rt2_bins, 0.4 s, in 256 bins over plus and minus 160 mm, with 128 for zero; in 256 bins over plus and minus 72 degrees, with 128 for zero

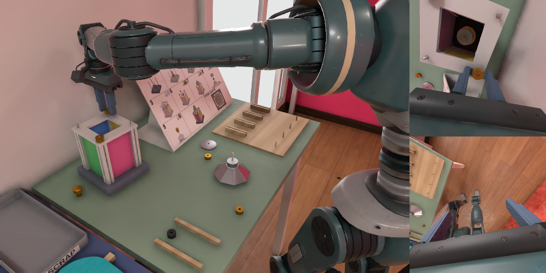R 357 -215 383, 0 0 -100, 0 -100 0, 110. L 380 654 175, 0 0 -100, 68 73 0, 32. Base. Camera -458 493 614, 82 -12 -55, -15 -99 0

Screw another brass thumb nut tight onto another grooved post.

0 128 128 128 128 128 128 0 128 128 128 128 128 186 182 128 128 128
